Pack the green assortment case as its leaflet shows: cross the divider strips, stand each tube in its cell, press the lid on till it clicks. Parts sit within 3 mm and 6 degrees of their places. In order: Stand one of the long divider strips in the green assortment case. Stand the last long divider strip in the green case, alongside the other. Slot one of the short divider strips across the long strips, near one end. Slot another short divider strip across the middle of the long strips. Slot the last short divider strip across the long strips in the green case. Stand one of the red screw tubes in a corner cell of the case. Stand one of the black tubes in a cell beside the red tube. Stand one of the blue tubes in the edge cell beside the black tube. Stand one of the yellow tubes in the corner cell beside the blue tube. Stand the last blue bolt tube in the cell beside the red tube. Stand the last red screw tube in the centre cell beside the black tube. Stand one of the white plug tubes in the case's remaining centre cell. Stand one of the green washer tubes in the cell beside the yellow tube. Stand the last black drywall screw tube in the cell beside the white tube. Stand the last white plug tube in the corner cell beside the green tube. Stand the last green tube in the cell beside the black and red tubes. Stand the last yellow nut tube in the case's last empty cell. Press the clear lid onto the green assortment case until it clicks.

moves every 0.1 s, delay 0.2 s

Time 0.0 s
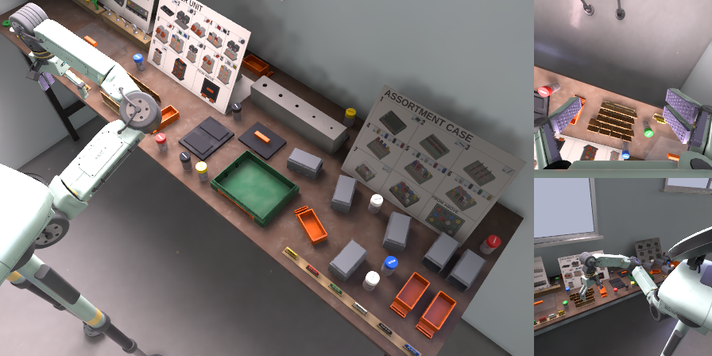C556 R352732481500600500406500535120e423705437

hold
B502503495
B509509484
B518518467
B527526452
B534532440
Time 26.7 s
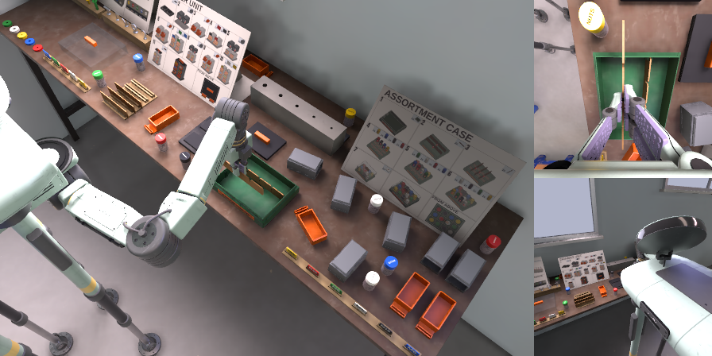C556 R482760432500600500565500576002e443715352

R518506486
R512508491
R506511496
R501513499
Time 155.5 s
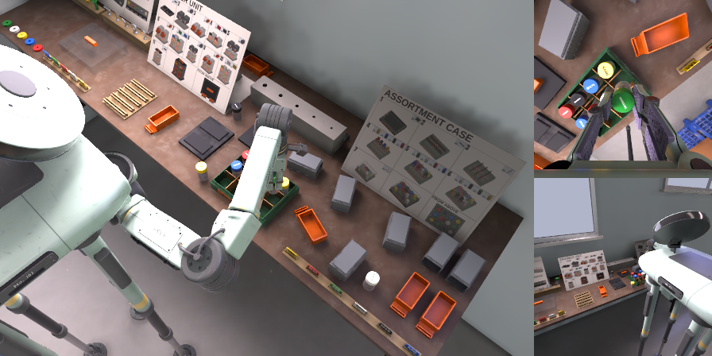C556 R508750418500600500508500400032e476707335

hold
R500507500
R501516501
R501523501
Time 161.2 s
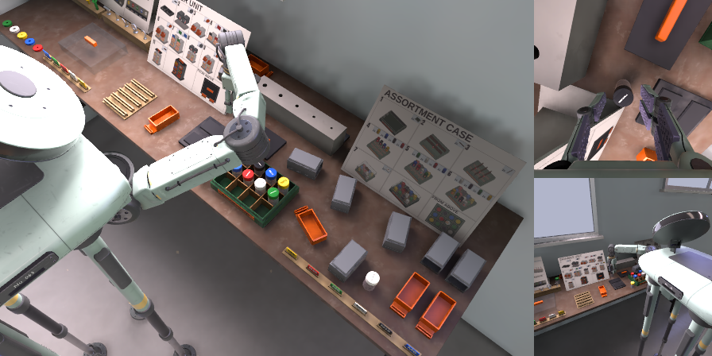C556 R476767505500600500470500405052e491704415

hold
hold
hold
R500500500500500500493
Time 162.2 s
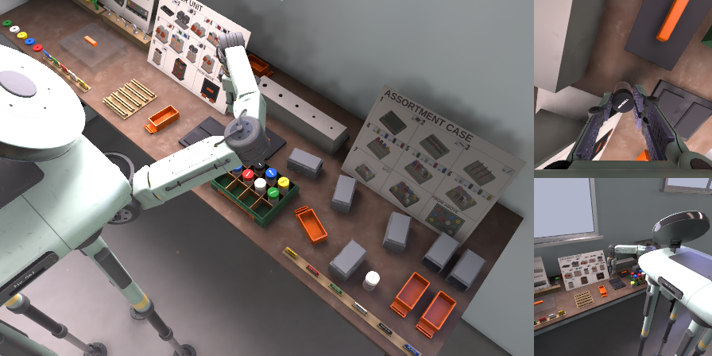C556 R476765505500600500470500405032e491704415

R500471500
R500485499
hold
hold
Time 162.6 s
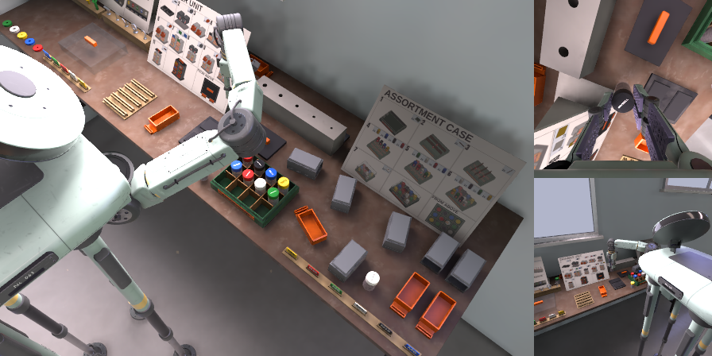C556 R476751505500600500470500405032e488697416

hold
hold
R502495493
R503489484500498500500e503498486
R505484471500496500500
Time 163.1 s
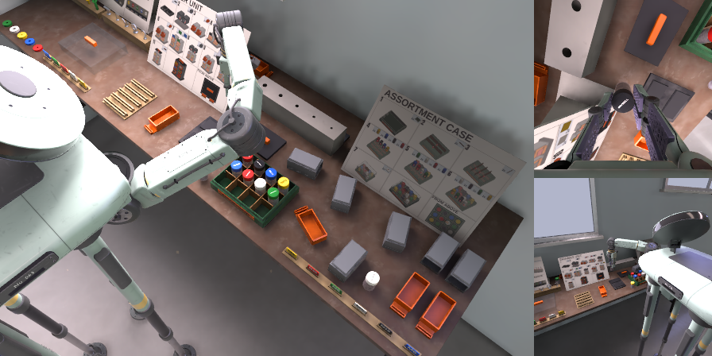C556 R476749505500600500470500405032e488697415

R507485459500494500500
R510490449499493500500
R511496441499493500500
R510500438499493501500
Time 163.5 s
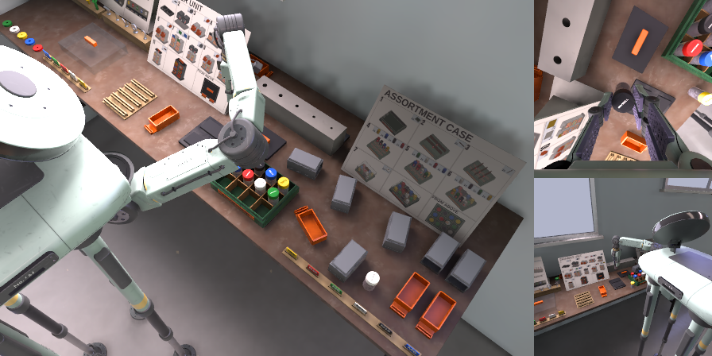C556 R478743491501600501476501403032e490695405

R508501436499493501500
R508500436499492501500e496513439
R509500436499492500500e492515440
R509499437499493501500e488516442
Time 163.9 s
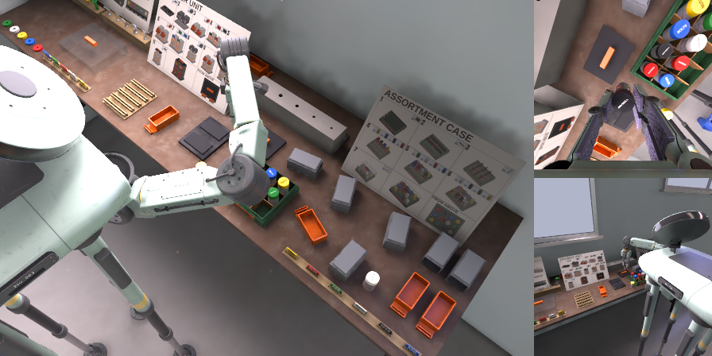C556 R483743466501600501486501401032e491696380

R509499436499493501500e483516442
R509500437499492501500e476511443
R509503439499492500500e469505446
R508509446499493500500e469506452
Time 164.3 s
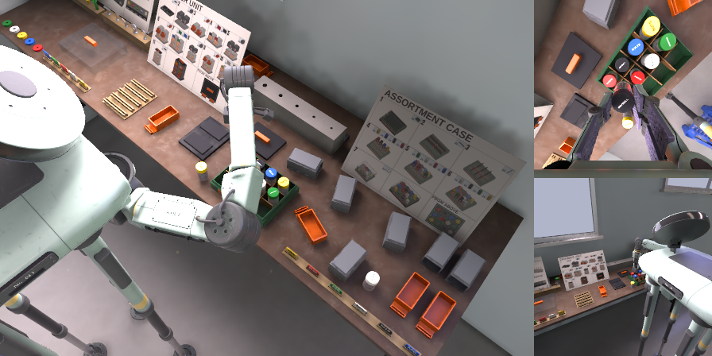C556 R487743440500600501496501400032e486703355

R506515456499494500500e469502460
R505518470499495500500e477501474
R503516481499497500500e486503484
R502509492
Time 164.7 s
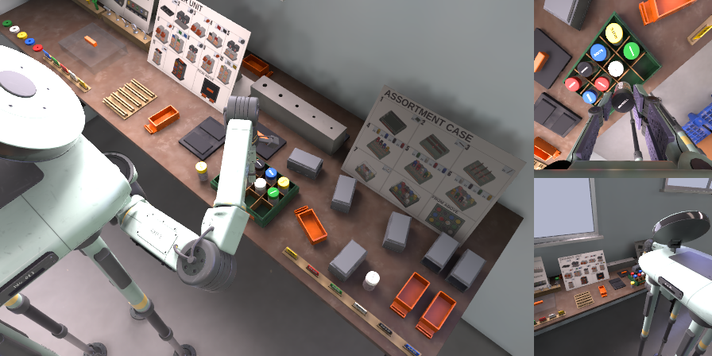C556 R490747420500600500506500400032e474705334

hold
hold
R500500500
R500502500
R500510501
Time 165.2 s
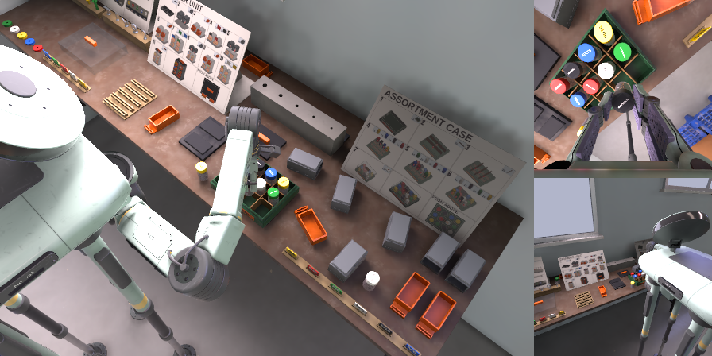C556 R491750417500600500508500400032e471706330

R501519501
R501529501
R500533500
R499529500
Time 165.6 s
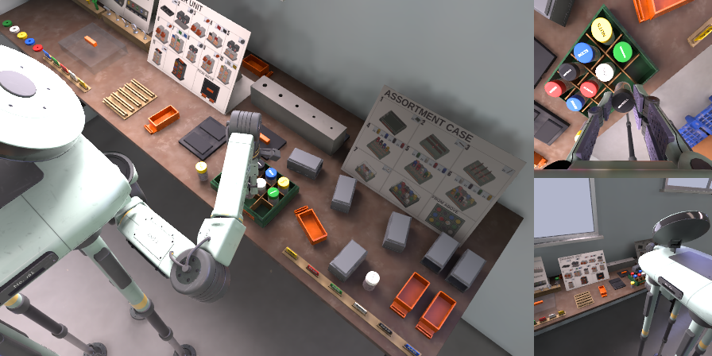C556 R491756417500600500508500400032e471708330

R500521500
R500511500
hold
hold
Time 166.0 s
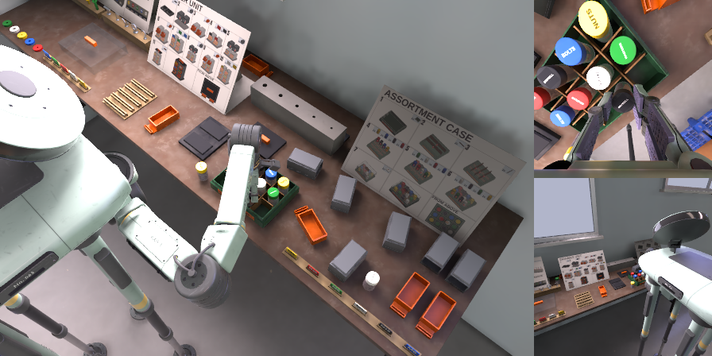C556 R491767417500600500508500400032e472713329

hold
R500500500
R500501500
R500503499
R500504499500500500514
R500503500500500500510
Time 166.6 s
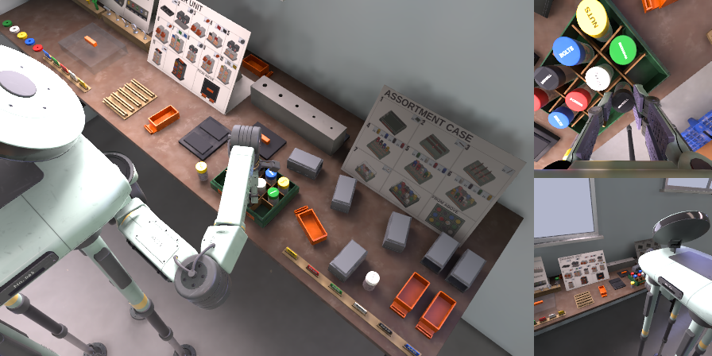C556 R491767417500600500508500400032e472714329

hold
hold
hold
hold
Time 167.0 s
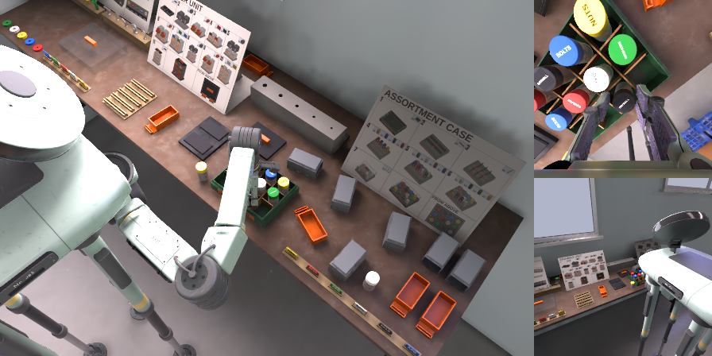C556 R491768417500600500508500400042e472714329

hold
R500499500
R500496499
R500488499
R501479500500500500513
R503468499
R508461495
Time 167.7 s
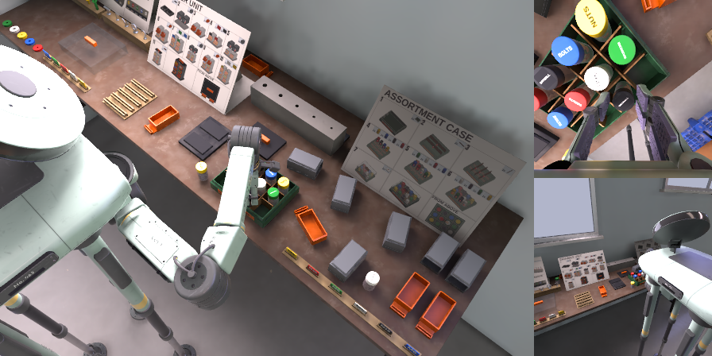C556 R491766416500600500508500400042e472713329

R522465484
R536475473e488491493
R547488464e486492491
R550496461e490498492
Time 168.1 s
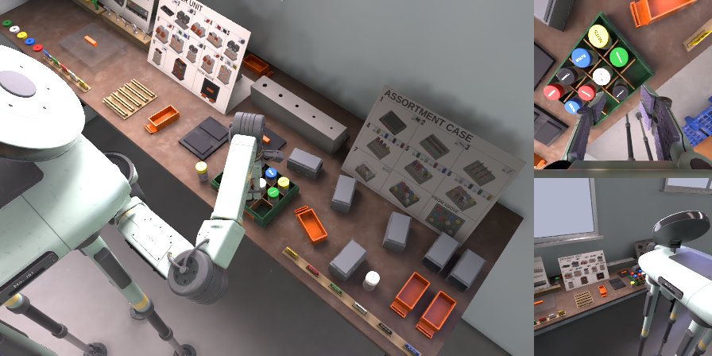C556 R495752414501600500508500400055e470708329

R551501461e497505495
R552502461
R552501461
R552500461
